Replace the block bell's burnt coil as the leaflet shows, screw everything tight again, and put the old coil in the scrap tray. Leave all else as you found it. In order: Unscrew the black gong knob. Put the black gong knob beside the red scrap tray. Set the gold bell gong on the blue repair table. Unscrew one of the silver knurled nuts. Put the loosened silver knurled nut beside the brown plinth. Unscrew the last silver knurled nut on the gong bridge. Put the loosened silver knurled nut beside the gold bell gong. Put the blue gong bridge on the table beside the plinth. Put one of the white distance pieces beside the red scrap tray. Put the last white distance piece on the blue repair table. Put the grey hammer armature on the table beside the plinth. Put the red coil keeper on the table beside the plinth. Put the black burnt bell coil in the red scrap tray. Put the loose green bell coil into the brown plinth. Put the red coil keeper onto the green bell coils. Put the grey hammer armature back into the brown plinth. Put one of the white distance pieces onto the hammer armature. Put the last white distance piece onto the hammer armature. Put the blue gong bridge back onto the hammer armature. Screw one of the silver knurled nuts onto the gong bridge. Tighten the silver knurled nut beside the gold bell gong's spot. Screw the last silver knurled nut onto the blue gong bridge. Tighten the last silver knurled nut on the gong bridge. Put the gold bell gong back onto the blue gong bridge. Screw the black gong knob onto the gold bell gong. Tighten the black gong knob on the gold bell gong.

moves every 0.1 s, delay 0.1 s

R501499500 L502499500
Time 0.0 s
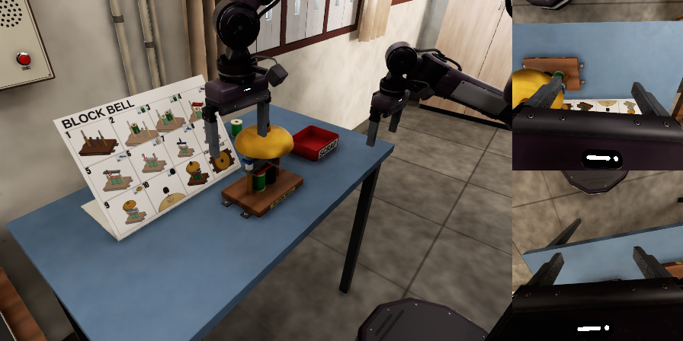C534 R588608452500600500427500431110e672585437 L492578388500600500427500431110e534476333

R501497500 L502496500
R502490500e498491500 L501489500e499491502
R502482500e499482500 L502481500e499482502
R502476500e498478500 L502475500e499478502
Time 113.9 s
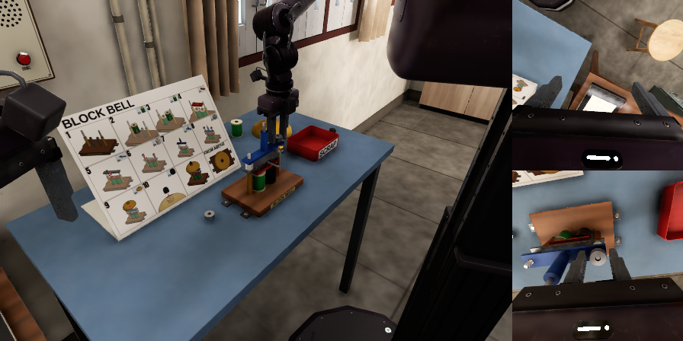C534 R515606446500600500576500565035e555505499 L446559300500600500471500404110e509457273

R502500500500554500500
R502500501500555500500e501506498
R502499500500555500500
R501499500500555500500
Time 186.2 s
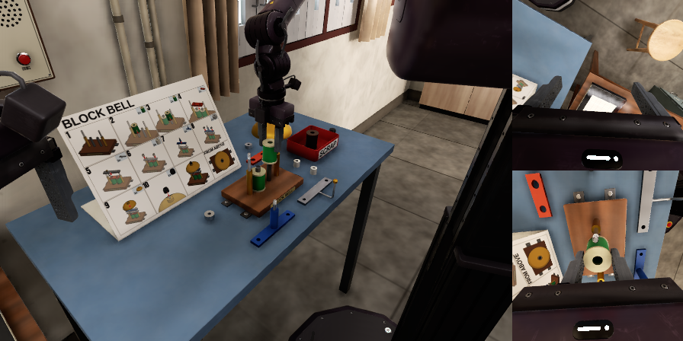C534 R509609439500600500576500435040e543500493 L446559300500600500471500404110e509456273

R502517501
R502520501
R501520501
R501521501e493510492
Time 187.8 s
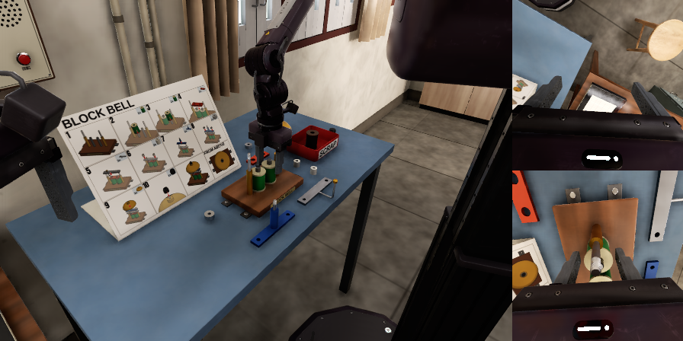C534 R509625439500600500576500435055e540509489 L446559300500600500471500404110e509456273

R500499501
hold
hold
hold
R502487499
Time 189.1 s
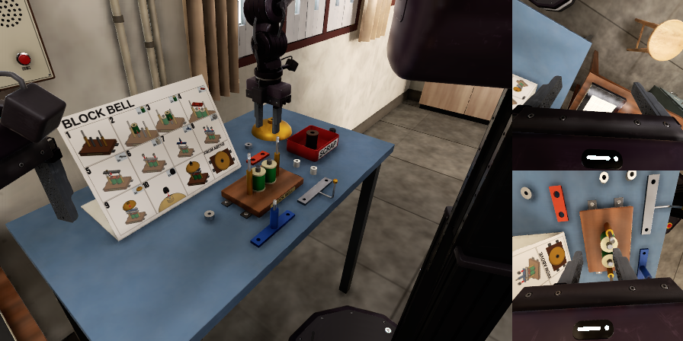C534 R507599449500600500576500435047e549494498 L446559300500600500471500404110e509456273

R494518535e506501503
R494524534
R495529534
R496536533
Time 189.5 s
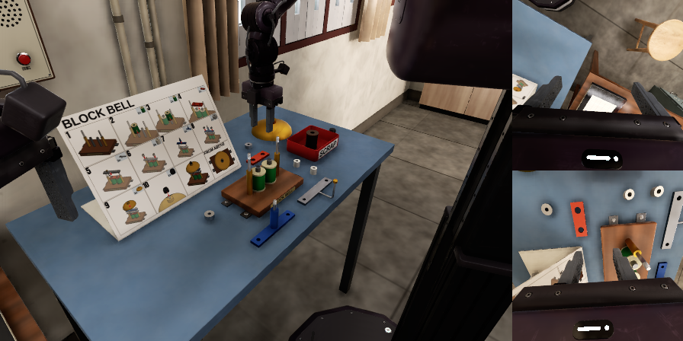C534 R504608465500600500576500435047e554495500 L446559300500600500471500404110e509457273

R497542530
R499545521
R499545513e486522488
R500537506
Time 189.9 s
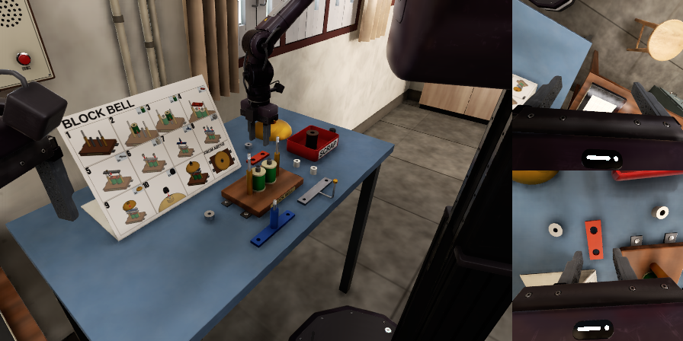C534 R502627476501600500576499435047e552503498 L446559300500600500471500404110e509457273

R500526501
R500513499
R501503499
hold
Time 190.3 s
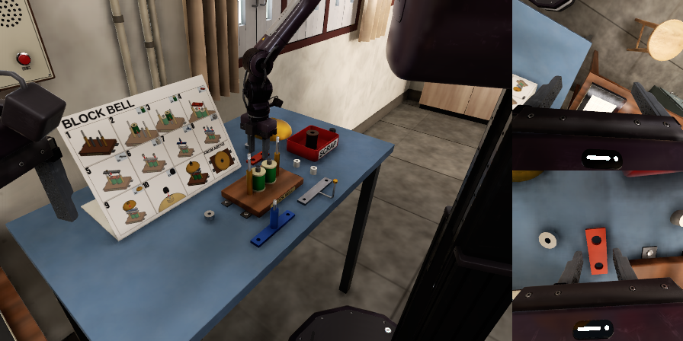C534 R501637477500600500576500435047e548510494 L446559300500600500471500404110e509456273

hold
R501504500
R501508499
R502508498e500511496
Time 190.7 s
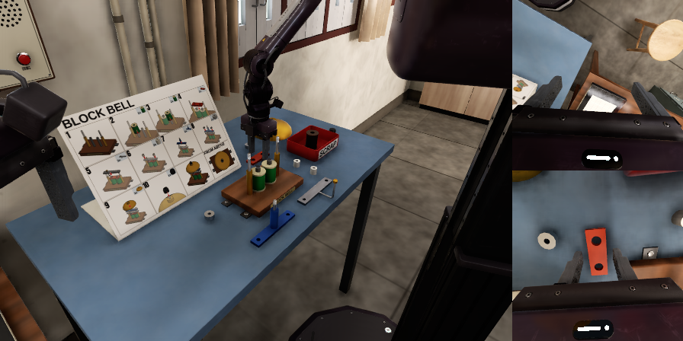C534 R502638477500600500576500435047e548511494 L446559300500600500471500404110e509456273

R501506498e502510497
hold
R501500500
R501500500500500500473
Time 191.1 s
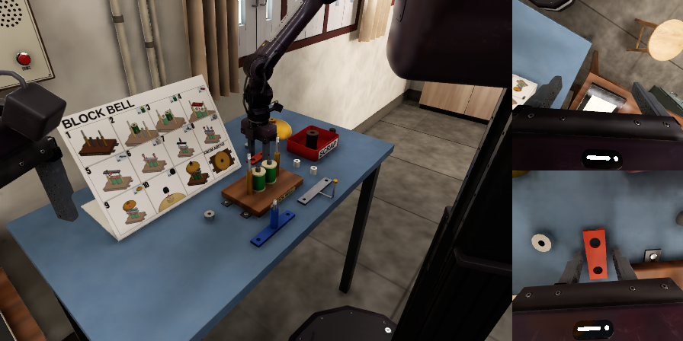C534 R502640477500600500576500435047e548514493 L446559300500600500471500404110e509456273

hold
hold
hold
hold
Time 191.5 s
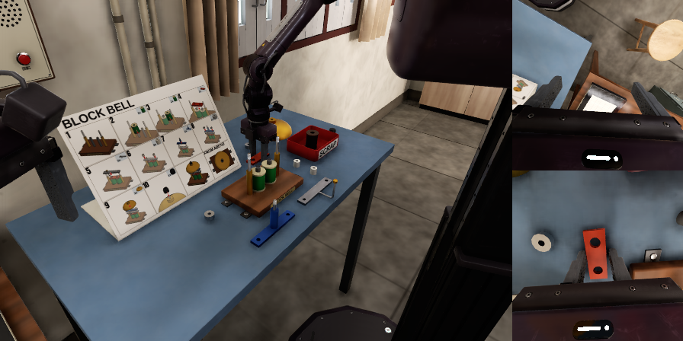C534 R502640477500600500576500435029e548514493 L446559300500600500471500404110e509456273

hold
R502498500
R501493500
R500488500
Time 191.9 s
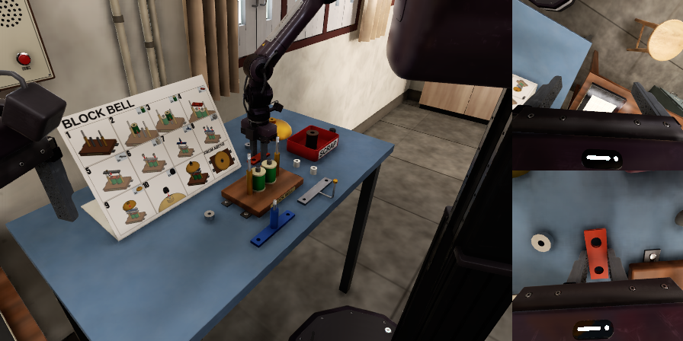C534 R502640477500600500576500435029e548514493 L446559300500600500471500404110e509456273

R500487500
R501489500
R501493500
hold
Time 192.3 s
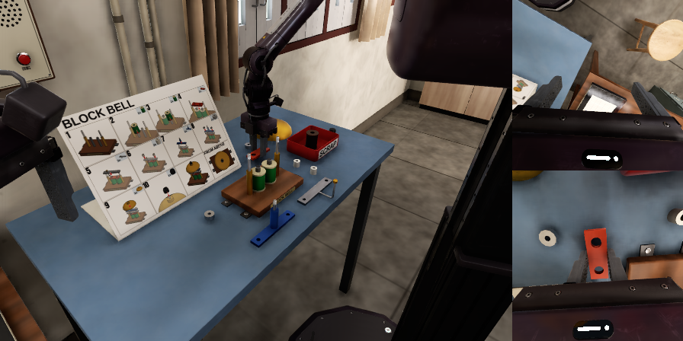C534 R502635477500600500576500435029e550511495 L446559300500600500471500404110e509456273

hold
hold
R502482498
R502463495
R502453490
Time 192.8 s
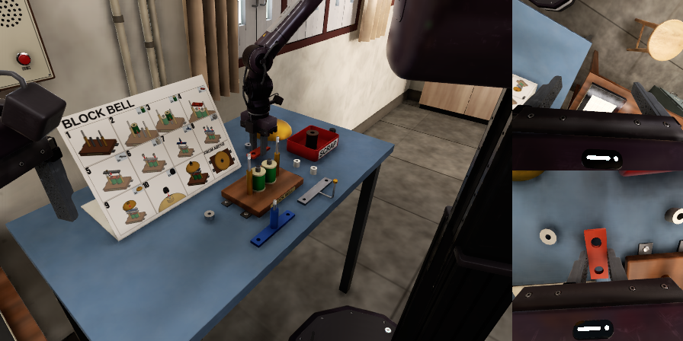C534 R502632476500600500576500435029e551509496 L446559300500600500471500404110e509456273

R503450484e507477508
R503450476e503479505
R504454469e499483502
R505457465e494485499
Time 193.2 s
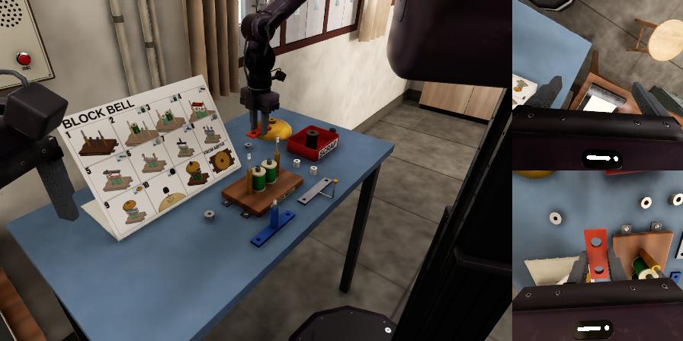C534 R502611469499600500576501435029e556499501 L446559300500600500471500404110e509456273

R505459464e490485497
R504462460
R504467457
R504482458
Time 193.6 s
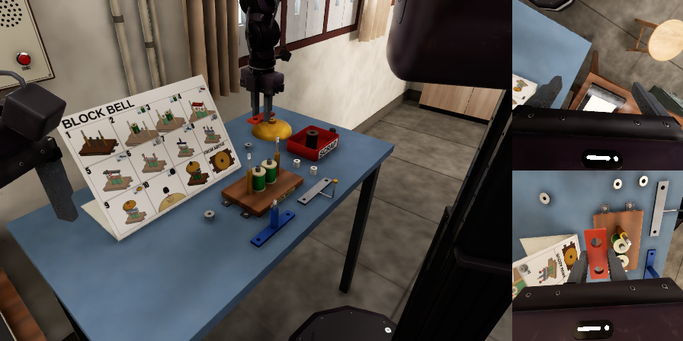C534 R504593453500600500576500435029e552493500 L446559300500600500471500404110e509457273

R505499462
R504522472
R502540483e483520487
R502548493e488523488
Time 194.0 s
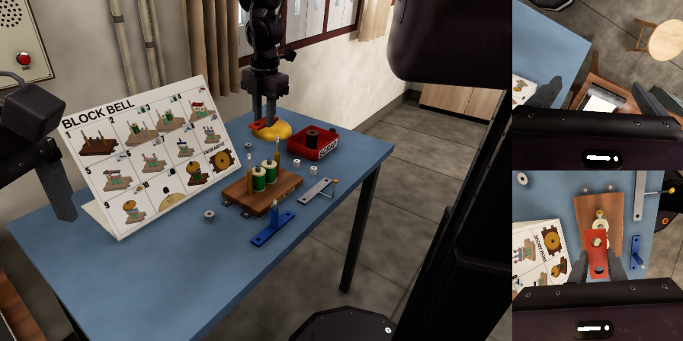C534 R505592437500600501576500435029e542495493 L446559300500600500471500404110e509457273

R502548499e493525490
R502539501e496520493
R502525501
R502512501
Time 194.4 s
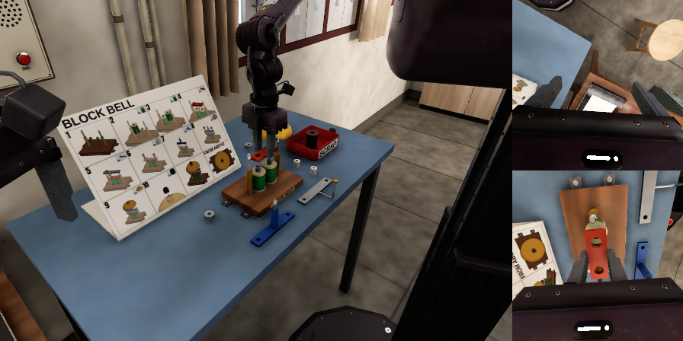C534 R505612434501600500576500435029e538505489 L446559300500600500471500404110e509456273

hold
R501500501
hold
hold
hold
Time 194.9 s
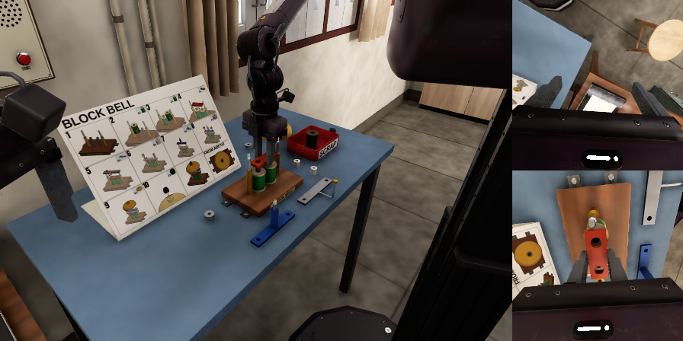C534 R505616435500600500576500435029e538507488 L446559300500600500471500404110e509456273

R501502501
R501504501
R501505500
R501505500
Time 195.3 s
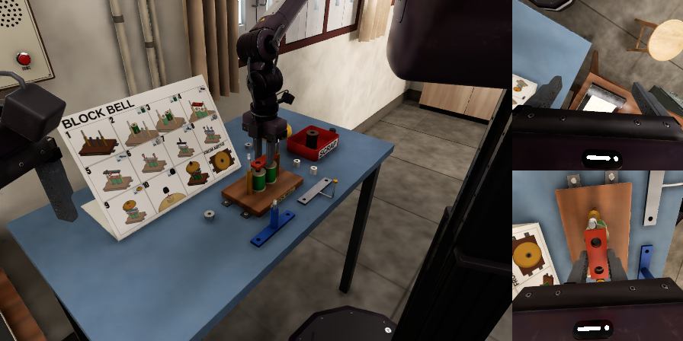C534 R505617435500600500576500435029e538507488 L446559300500600500471500404110e509456273

R501505501
R501505501
hold
hold
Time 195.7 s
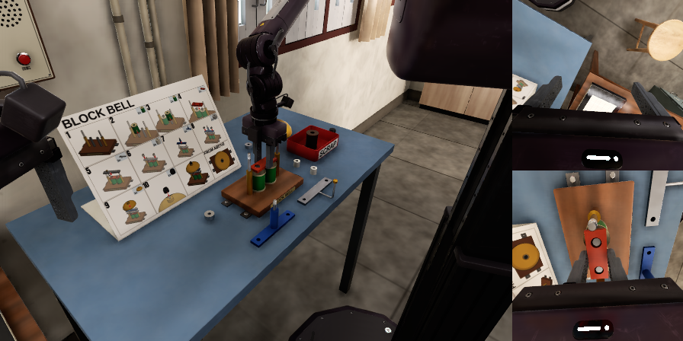C534 R505619435500600500576500435029e538509487 L446559300500600500471500404110e509456273

hold
R502504501
R502507501500500500515
R502505501
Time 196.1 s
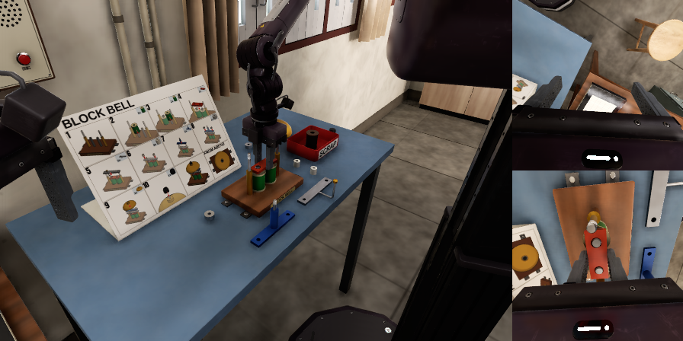C534 R505621435500600500576500435029e538509487 L446559300500600500471500404110e509456273

hold
R501502501
hold
hold
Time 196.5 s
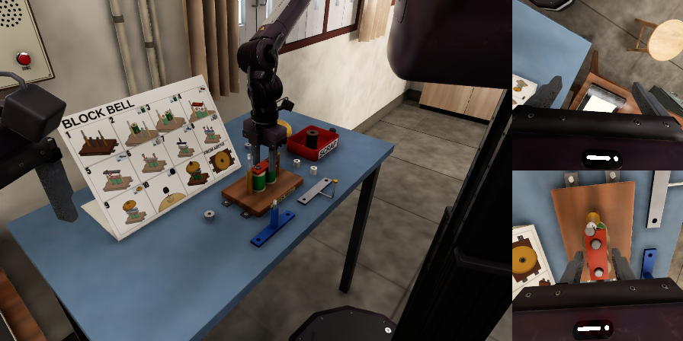C534 R505622435500600500576500435044e538510487 L446559300500600500471500404110e509456273

hold
hold
R501485500
R501472501500498500500
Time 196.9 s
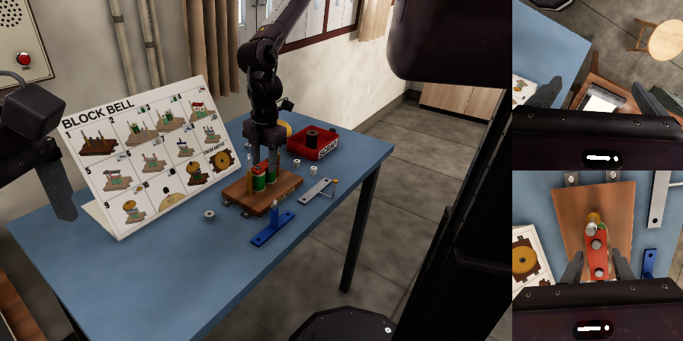C534 R506621435501600500576500435044e538510487 L446559300500600500471500404110e509456273

R502470500500486500500e499480505
R505477499500472500500e496479502
R507485499500466500500
R510491499500463500500
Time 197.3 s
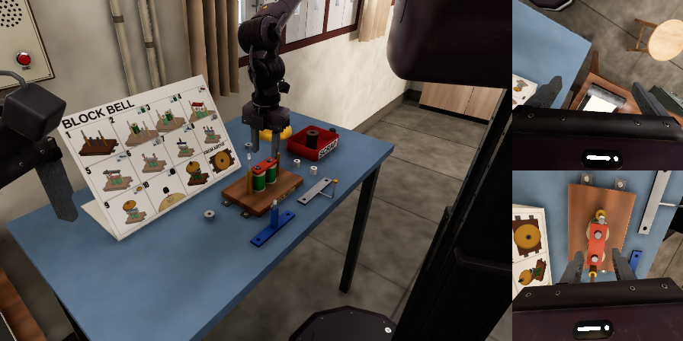C534 R506610434500600500591500459044e538502489 L446559300500600500471500404110e509456273

R515496499500457500500
R520500499500452500500
R524504498500448500500e498493499
R526507497500446500500e500499500
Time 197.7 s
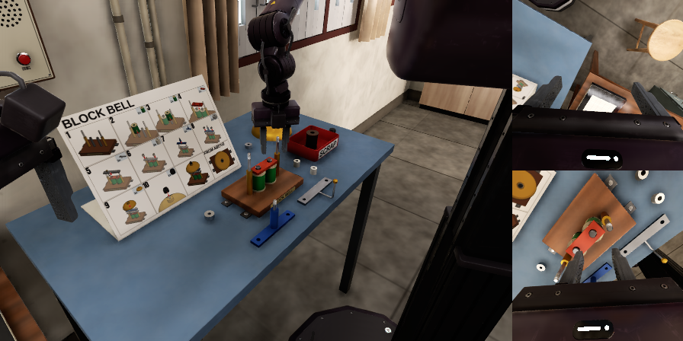C534 R513609434500600500597500525044e538498490 L446559300500600500471500404110e509456273

R527508496500445500500e504506503
R529508497499445500500e510511505
R529508496499444500500e511513506
R529508496500444500500e509514504
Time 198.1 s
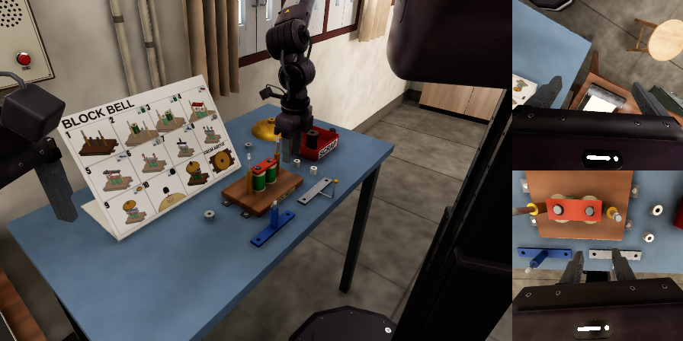C534 R525612432500600500545500589044e540500491 L446559300500600500471500404110e509456273

R528508496500445500500e509514503
R526509496500446500500e512516505
R521512497500447500500e511517503
R516515499500451500500e507513501
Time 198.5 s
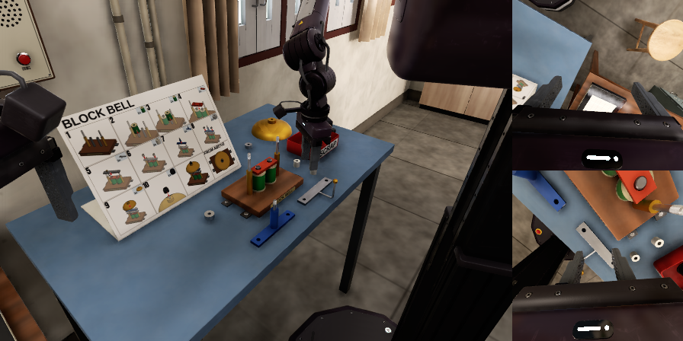C534 R536616430500600500464500593044e545506493 L446559300500600500471500404110e509456273

R509517500500463500500e504512499
R504518501500476500500e505513499
R501511500499489500500e505508501
R501503501
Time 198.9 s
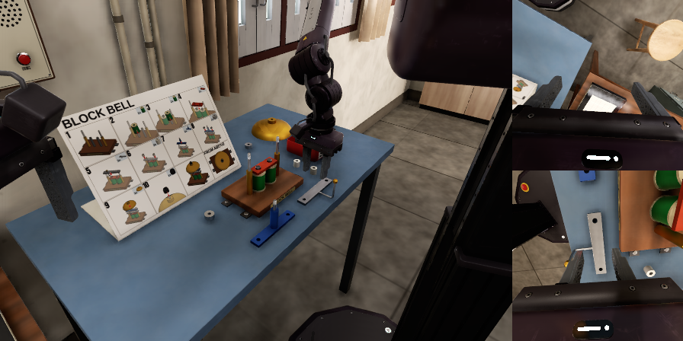C534 R539624430501600501424500566044e547513493 L446559300500600500471500404110e509456274

R501500500500500501500
R501499500
hold
R501501500
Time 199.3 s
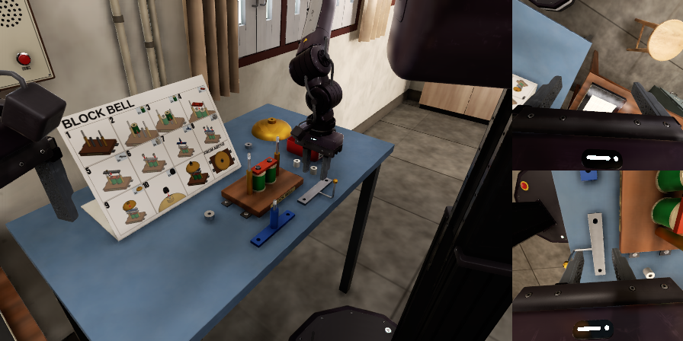C534 R539624430500600500424500565044e548514493 L446559300500600500471500404110e509456274

R501509499
R501517499
R501522499
R501523499500499500500
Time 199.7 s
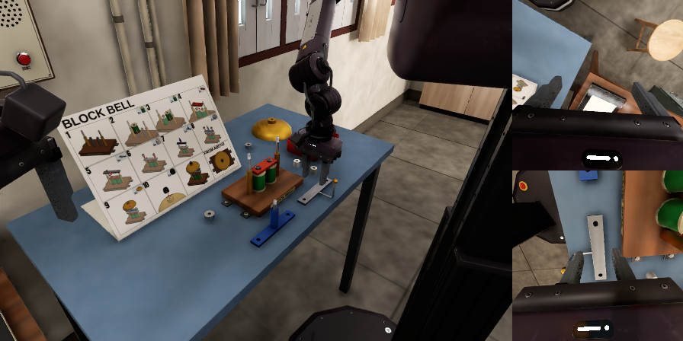C534 R539629429500600500424500565044e548516492 L446559300500600500471500404110e509456274

R501523500e502514495
R501520501e508515497
R502515501e506511498
R501509501
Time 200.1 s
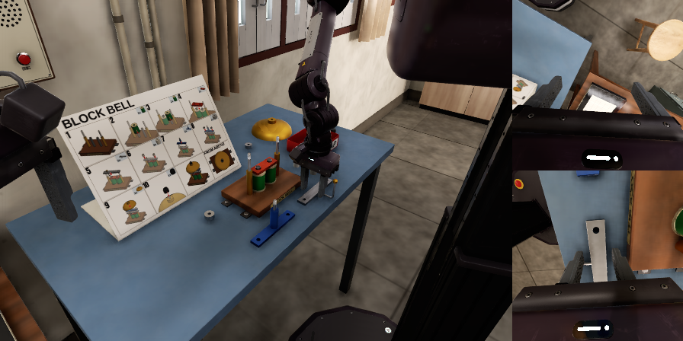C534 R539639429500600500424500565044e548522489 L446559300500600500471500404110e509456274

R501504501
R501501500
hold
R501500500500500500472
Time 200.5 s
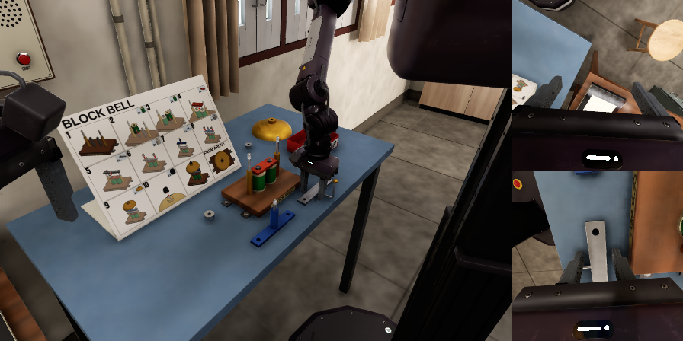C534 R539640429500600500424500565044e549524489 L446559300500600500471500404110e509456274

hold
hold
hold
hold
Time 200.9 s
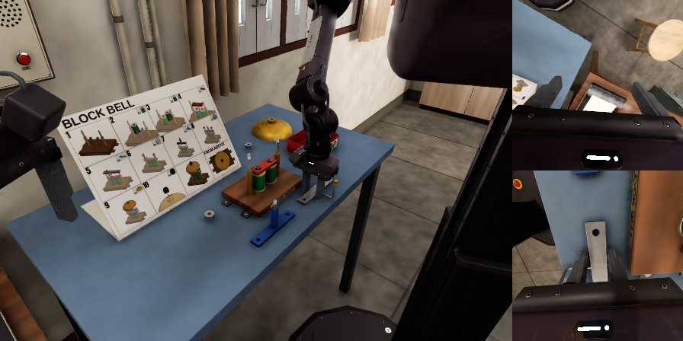C534 R539640429500600500424500565026e549524489 L446559300500600500471500404110e509456274

hold
R501499501
R501493501
R501488502
R501487501
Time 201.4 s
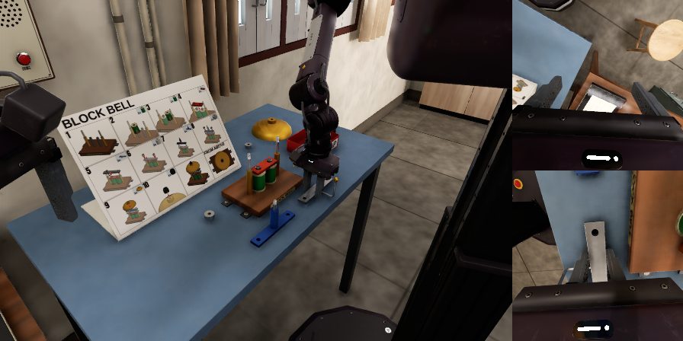C534 R539639429500600500424500565025e549523489 L446559300500600500471500404110e509456274

R501488500
R501492500
hold
hold
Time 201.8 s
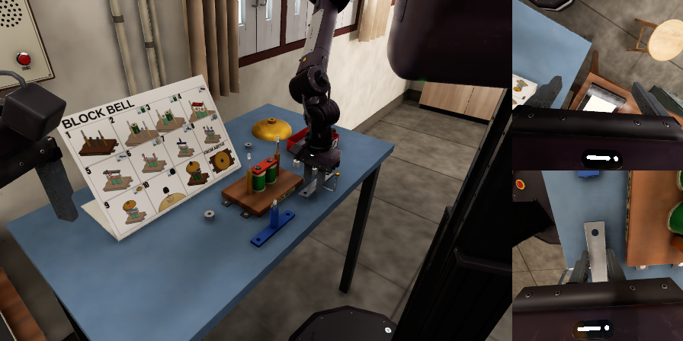C534 R539635429500600500424500565025e550521491 L446559300500600500471500404110e509456274

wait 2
R498484500
R494468501
R486460502
R479459503
